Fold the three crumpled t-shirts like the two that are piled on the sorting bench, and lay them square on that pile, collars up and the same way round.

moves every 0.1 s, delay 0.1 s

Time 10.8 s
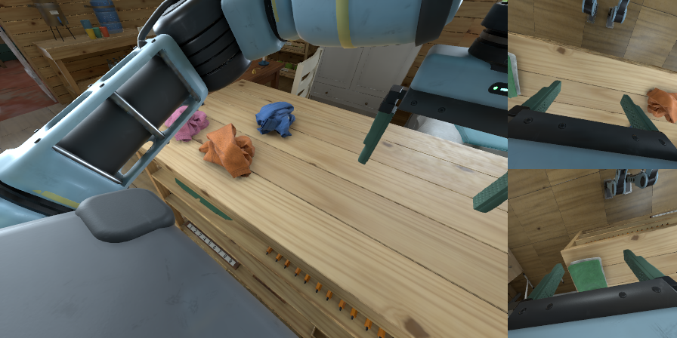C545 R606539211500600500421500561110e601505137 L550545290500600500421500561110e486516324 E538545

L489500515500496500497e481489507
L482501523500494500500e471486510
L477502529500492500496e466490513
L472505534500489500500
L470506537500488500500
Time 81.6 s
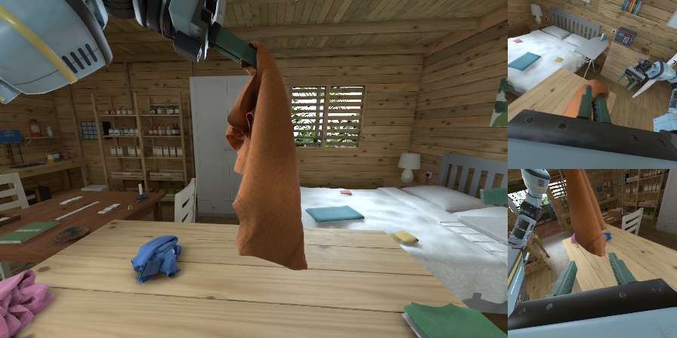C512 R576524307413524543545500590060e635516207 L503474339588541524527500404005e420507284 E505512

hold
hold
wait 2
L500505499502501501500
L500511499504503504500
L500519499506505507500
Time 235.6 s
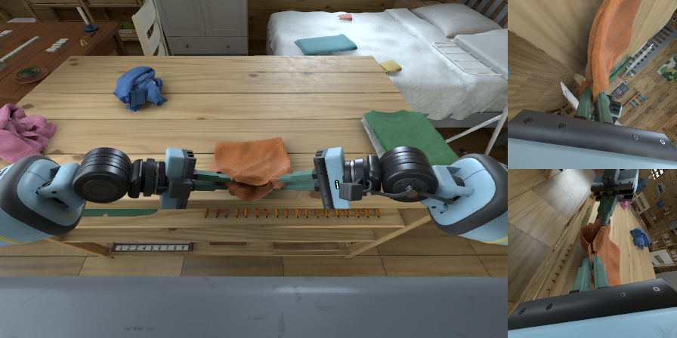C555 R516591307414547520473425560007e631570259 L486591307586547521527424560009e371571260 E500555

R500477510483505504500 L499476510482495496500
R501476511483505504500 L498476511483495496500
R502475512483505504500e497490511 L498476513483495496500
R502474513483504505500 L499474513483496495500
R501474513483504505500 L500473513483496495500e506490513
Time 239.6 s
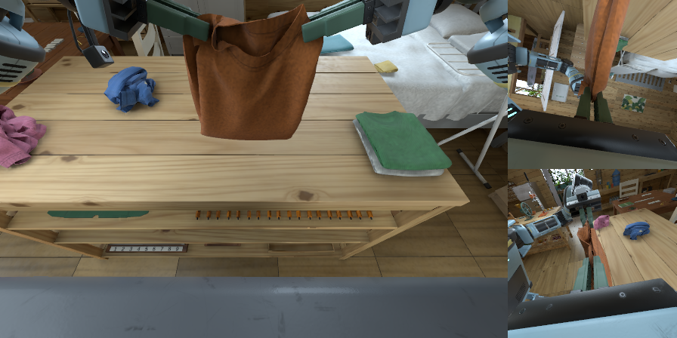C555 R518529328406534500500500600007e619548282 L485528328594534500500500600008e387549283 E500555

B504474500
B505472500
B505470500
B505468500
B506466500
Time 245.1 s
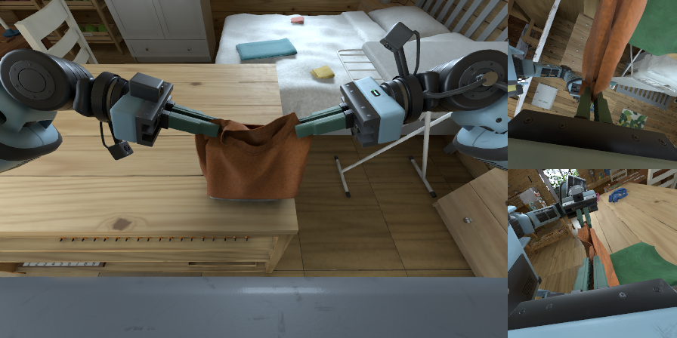C555 R518560312406535498506521598006e628560268 L486559312594535498494521598008e375562270 E500555

R498515525485504499500 L497516525485495501500e508502509
R499517524485504498500 L499517525485495501500
R499517524485505498500 L498518524485495502500
R498517524484505498500 L497518523484495502500
R497517524484505499500 L497517523484495502500
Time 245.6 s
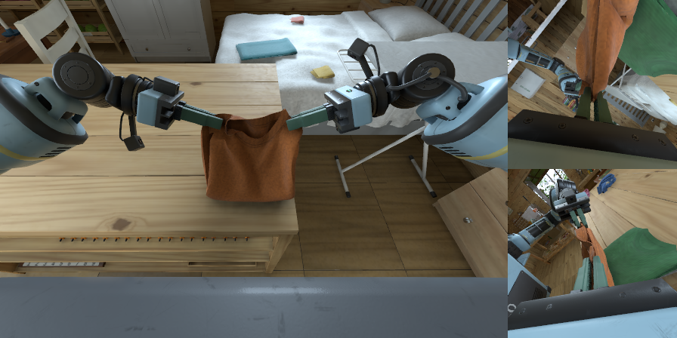C555 R517568325407536495514547587006e621563275 L485568325593537496485547587008e380564275 E500555

R496517524485505498500 L497518523485495501500
R497518523485506498500 L498518522485495501500
R498518522485506498500 L498518521484495502500e511500509
R497520523484506498500 L498519522484494502500
R496519523483505498500 L498520524483494502500
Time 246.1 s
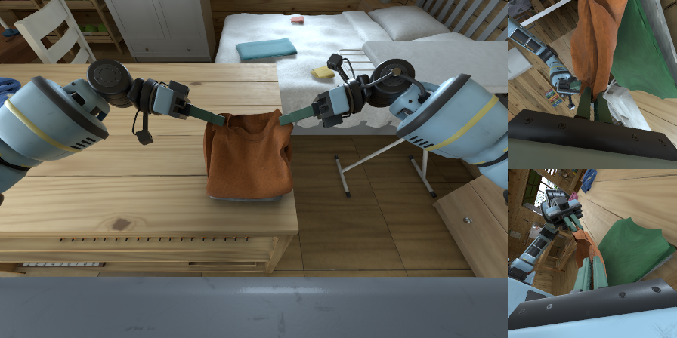C555 R515578338408537493523569568006e613565282 L483577337592538493477569568008e387566281 E500555

R496519522482506498500 L497522524482494502500
R497518521483506497500 L497521523483494503500
R498518520483506497500 L497519522483494503500
R499518519483506497500 L498517520483494503500
R499518517483506497500 L497518517482493503500
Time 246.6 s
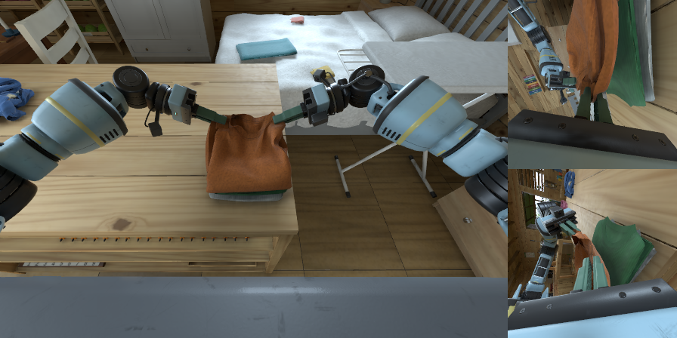C555 R514588349408539490532586540006e602566289 L482588350592539491468586540008e397567287 E500555

R498517514483506497500 L497517515483493503500
R498515511485506497500 L498514512485494503500e513496508
R499512508488505497500 L500512509488496503500
R500507505493503498500 L500506506493497502500
hold
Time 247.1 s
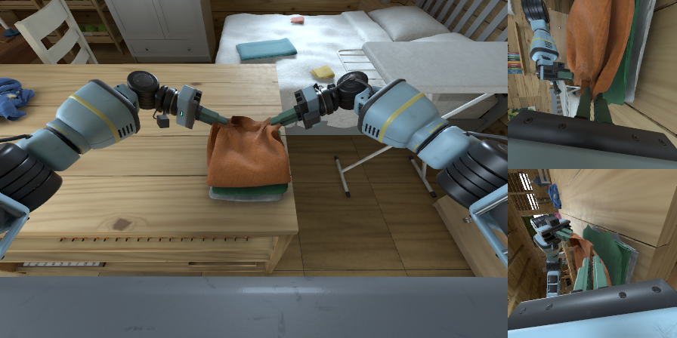C555 R513596356409540488539591513006e594567292 L481596356591541489460591513008e404567291 E500555

hold
hold
hold
hold
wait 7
R500498500500500500514 L500499500500500500515
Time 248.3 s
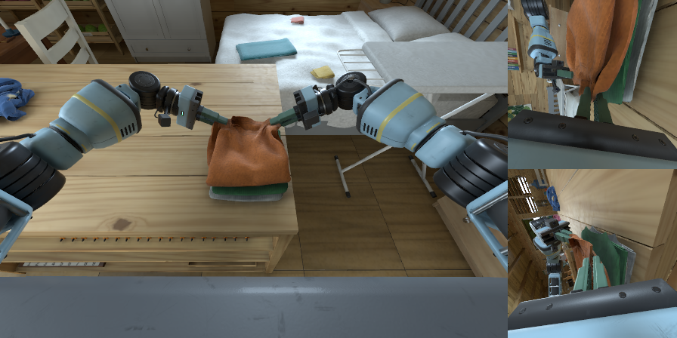C555 R513596356409541488539591512006e594567292 L481596357591541489460591512008e404567291 E500555

R500497500500500500518 L500498500500500500516
R500496501 L500496500
R500497501 L500495500
R500498500 L500496500
hold
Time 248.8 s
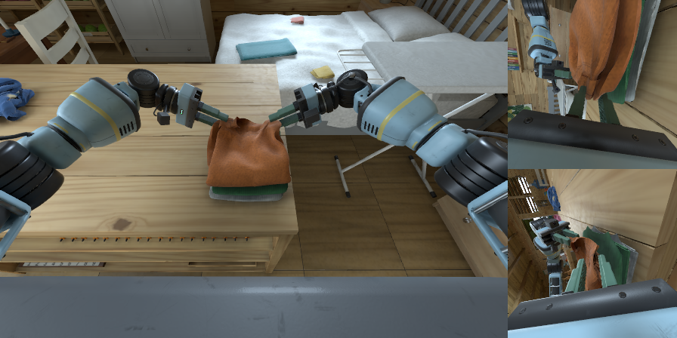C555 R513595356409541488539591512024e595566292 L481595357590541489460591512024e403566291 E500555

hold
hold
R502500500 L499500500
R509498502 L492499501
R517496504 L484497502
R521494504 L479495503
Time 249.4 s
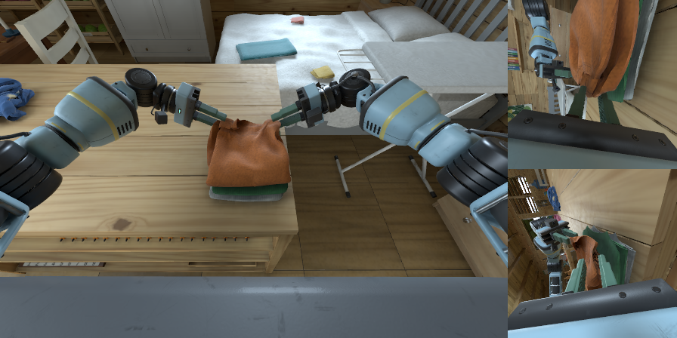C555 R517594357409541489539591512024e596565292 L478594357591541489460591512024e402566290 E500555

R521494503 L479494503
R520492502 L481492502
R518489501 L482489500
R515486499 L484485499
R513484497 L488483497
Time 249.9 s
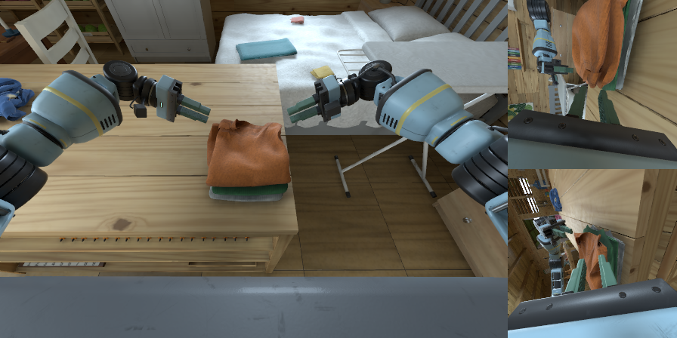C555 R527589358409541489539591512024e601562290 L468589358591541489460591512024e398563289 E500555

R510482494e515489495 L491482494e487490495
R508481492 L492481492
R506481490 L493481491
R504481489 L495481491
R503481490 L497481492
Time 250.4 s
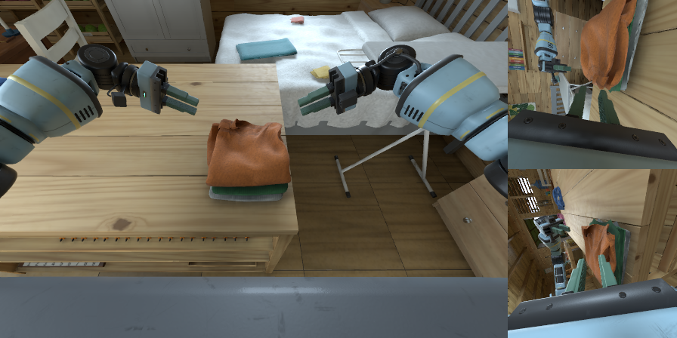C555 R531579353409541489540591512024e608557287 L464578354590541489460591512024e391559286 E500555

R502484491 L498483493
R501490495 L499490495
hold
R499500500
hold
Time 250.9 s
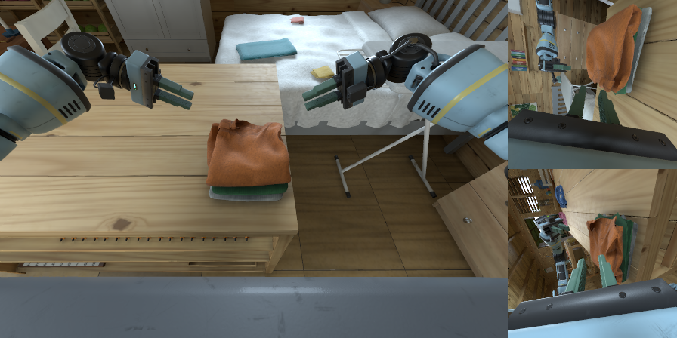C555 R532574351409541489539591512024e611556286 L463574351590541489460591512024e388557284 E500555

R500500500501500500505 L501501500
R502500500505499498500 L505502497503499503500
R503500501510497496500 L509503493505498507500
R504499500514496494500 L513502490507497509500
R504498498515496493503 L514502490508497510500e490487494
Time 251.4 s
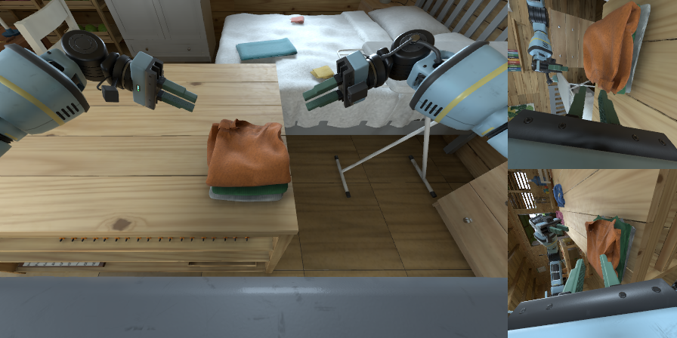C555 R533574351412547491543587525029e612554285 L467575349587549495452586516024e386556283 E500555

R505497498515496492500 L514501490508497511500
R505497498516496492503 L512501490508497511500
R505498497516496493500 L511503491508497511500
R505497496516496493500 L511503493508496511500
R505496495516496493500 L512503493508496511500
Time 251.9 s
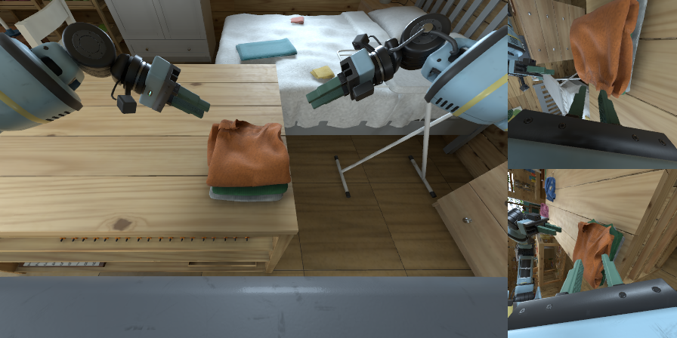C555 R535573349420560501551569552035e617550282 L473577344575566508435572525024e383549281 E500555

R505496495516496493505 L511502493508497511500
R504496494516496493500 L511501494507497511500
R505496494516496492503 L511502495507497511500
R505496494515496492500 L510503496508497511500
R506495494515496493503 L509502496508496511500
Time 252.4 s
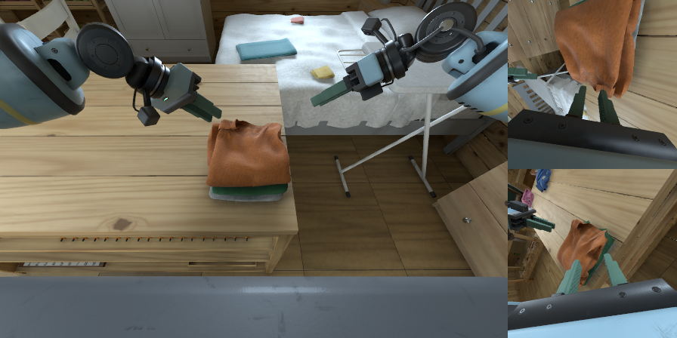C555 R538571346428568514555542572043e622547278 L479578341559577523420553529024e384542283 E500555

R506495493516496493500 L508501497508496511500e509484507
R506495492516496493500 L507501498508497511500
R506495492515495493500e511492488 L506501499508497511500
R506494492515495493505 L506501500508496511500
R505495490513495492500 L505501501507495511500
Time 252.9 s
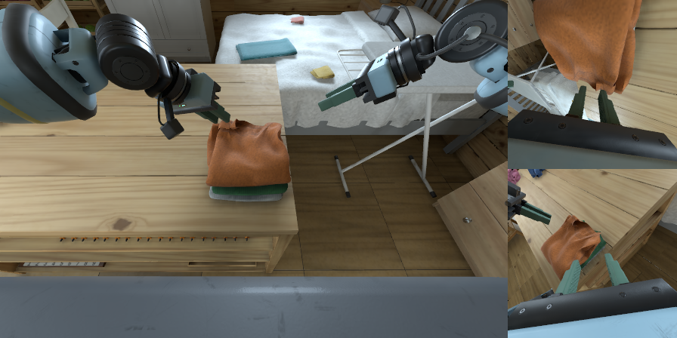C555 R541568342436571529552512585051e628544271 L483578341541583539410531530024e390535287 E500555

R506495488510494492500 L505503501505493510500
R507495485504492492500 L505505501502489509500
R508495480499491491504 L505508501500485508500
R508493477497490491500 L505511501500484507500
R508491475496490491500 L504513501500485506500e524495511
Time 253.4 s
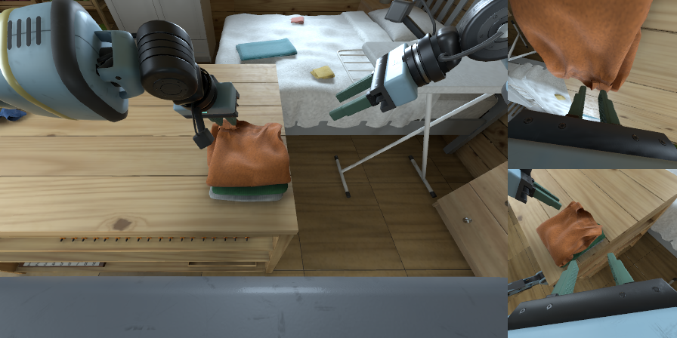C555 R545565333443578525539498592055e631540268 L485582341517586548402514510024e402531293 E500555

R507491474496491491500 L503515501500485506500
R506492475496491491504 L502516501500485506500
R505493477496490490500 L501518501500484507500
R504496481497490490500 L500519502500484507500
R503498488497492493500 L498518506500488505500
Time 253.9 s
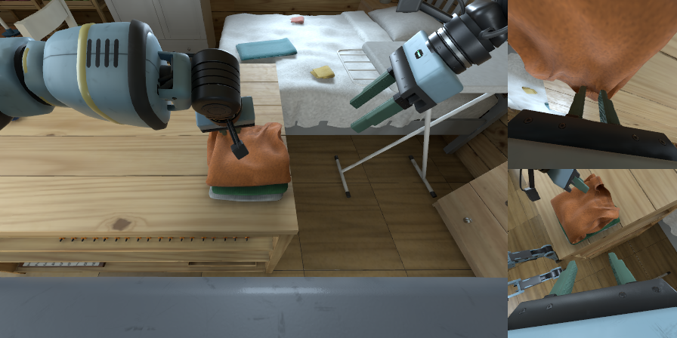C555 R548560320455589511522499598059e630536269 L486590342493587550402503481024e415532299 E500555

R502500494498495495500e497493503 L496517510499492503500
L494512516
R500500500500499499504 L493506522500499500500
L493504525
R500499500500500501497 L494501526
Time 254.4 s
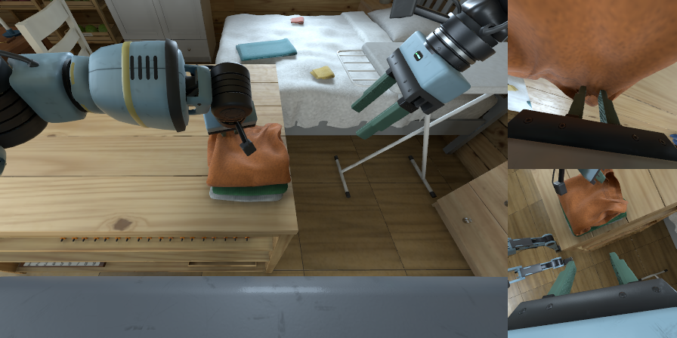C555 R549561319459591507517500599063e629535270 L483597351487587548403500474024e419536300 E500555

L493499526e503499501
R500500500 L492499526
L492500526
L492500523
L492492515
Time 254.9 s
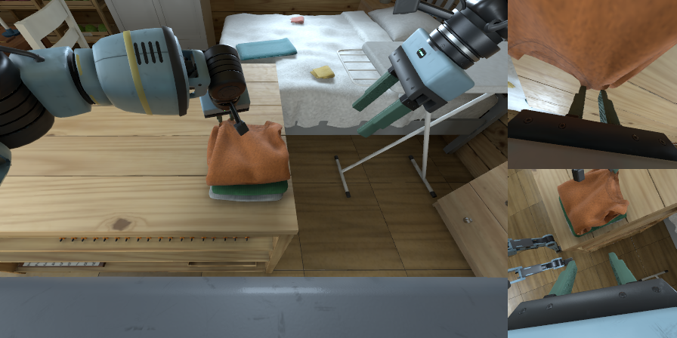C555 R549560319458590507517500599060e629535269 L479596365487587548403500474024e420536300 E500555

L494481507
L495475503
L496474501500500500504e497485498
Re500498500 L494474499500503500500
L491475498499507500505
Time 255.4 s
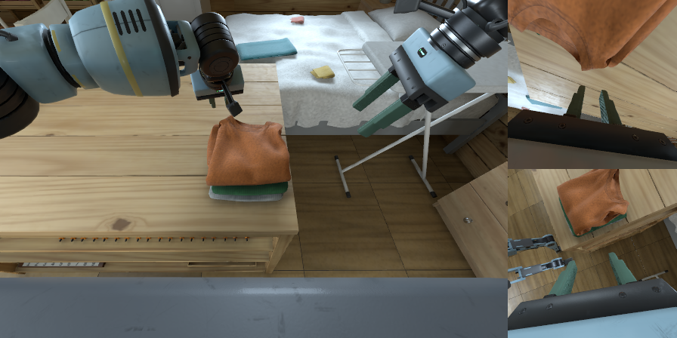C555 R548560318458590507517500599060e629534269 L476583366488587548403500476028e417529299 E500555

L488476497498509500500
L486480495498510500503
L484483493498509500500
L482484492498508500504
L481486491498508500500
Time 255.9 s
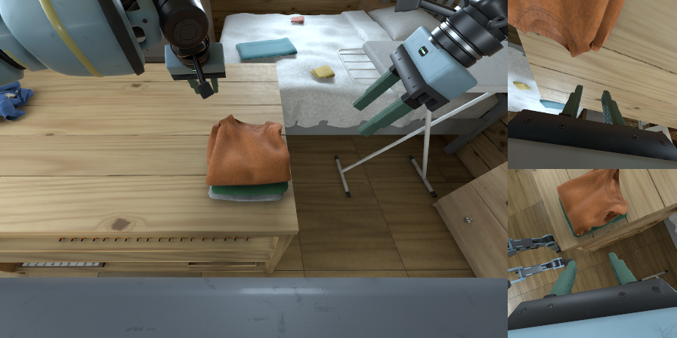C555 R549560318458590507517500599060e630533269 L468573363496588547400500492040e407525294 E500555

L479488491498508500503e477494488
L479490491498507500500
L479490490498507500503
L479491489499507500500
L478493488499506500500
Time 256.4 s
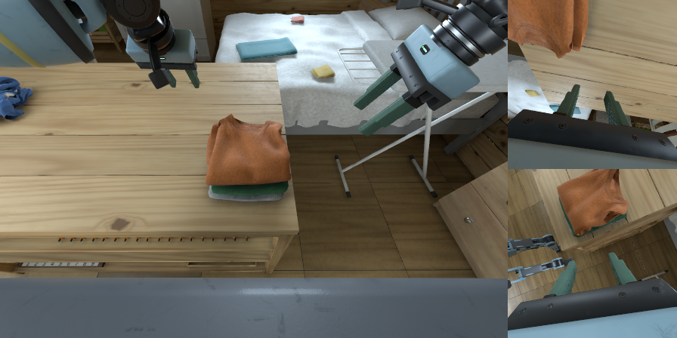C555 R549559318458590507517500599060e629533269 L457566358502590544400500506046e394523287 E500555

L478495488498506500500
L478496488498506500504
L479498489499505500500e481499485
L483499491499504500500
L490499494
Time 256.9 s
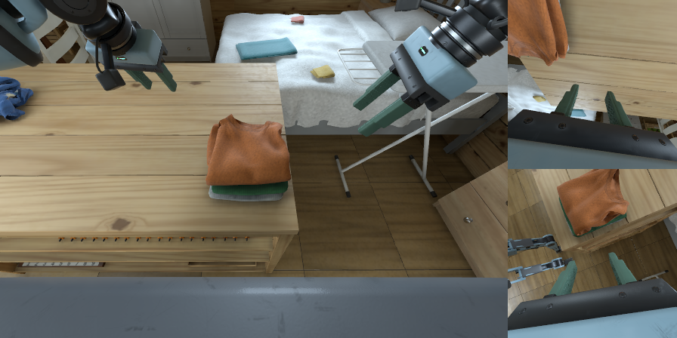C555 R548560319458590508517500599060e630534269 L446565352507590542401500516050e383525280 E500555

hold
hold
hold
hold
B500501500
B500503500
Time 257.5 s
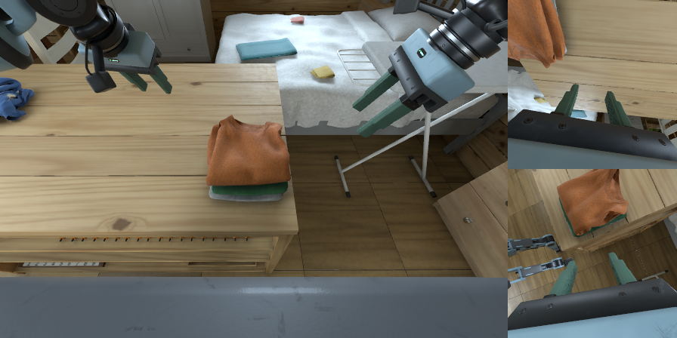C555 R549560319458590507517500599060e630534269 L445565352507591542401500517050e383525279 E500555

B500504500
B500506500
B500508500
B500510500
B500511500
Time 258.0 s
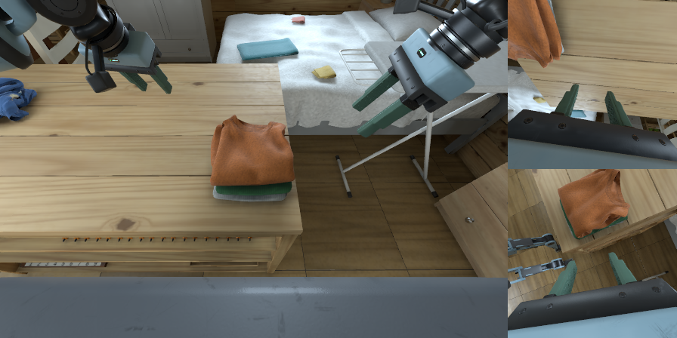C555 R548560319458590507517500599060e629534269 L445565352507591542401500517050e383525279 E500555

B501513500
B501515500
B500516500
B500518500
B500520500
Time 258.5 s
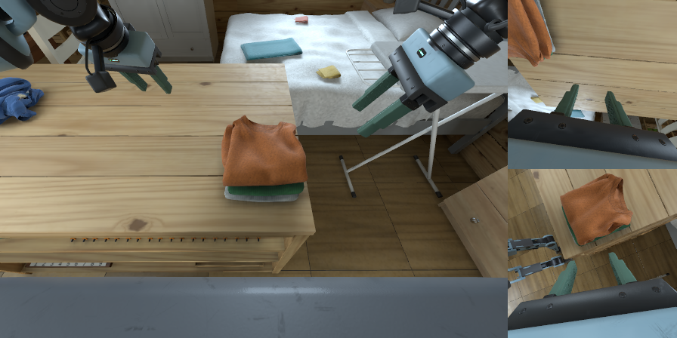C555 R549560319458590507517500599060e630534269 L445565352507591542401500517050e383525279 E500555

B501521500
B501522500
B501524500
B500526500
L499500500 B500527500
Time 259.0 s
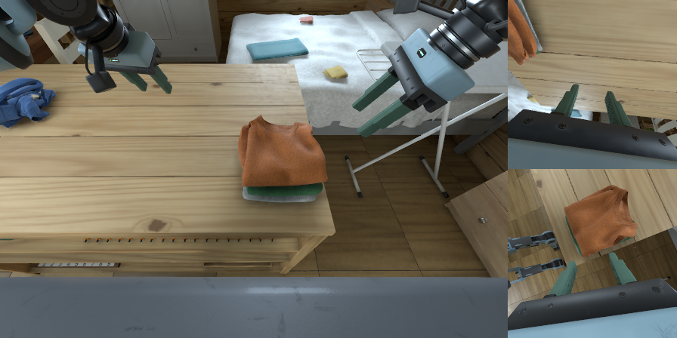C555 R548560319458590507517500599060e629534269 L445565352507591542401500517050e382525279 E500555

B501528500
B501529500
B501531500
B501532500
B501533500
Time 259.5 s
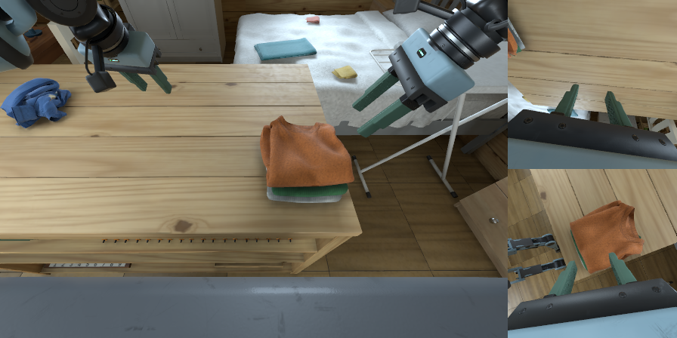C555 R548560319458590507517500599060e629534269 L445565352507591542401500517050e383525279 E500555

B500534500
B500535500
B501536500
B501537500
B501537500
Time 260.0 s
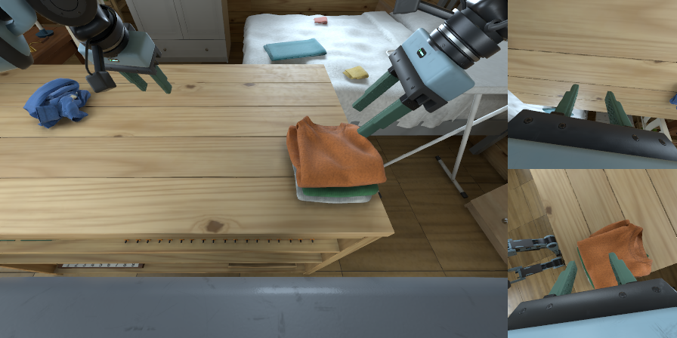C555 R549560319458590507517500599060e630534269 L445565352507591542401500517050e383525279 E500555

B501538500
B501539500
B501540500
B501540500
B501541500
